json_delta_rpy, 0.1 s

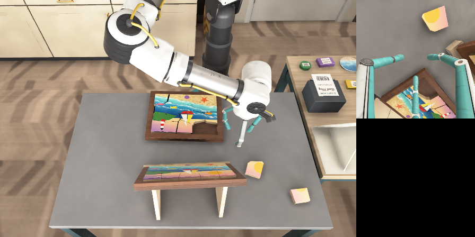R 441 -246 882, 0 0 -100, -21 -98 0, 69, tips 0 -41 199, 35 20 199, -35 20 199. Base. Camera 767 -687 1734, -48 29 -83, 53 85 -2

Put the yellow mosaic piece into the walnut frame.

{"arm": {"position": {"x": 18.7, "y": -4.0, "z": -0.4}, "rotation": {"roll": -0.1, "pitch": 0.2, "yaw": -3.1}, "grip": 0.40}}
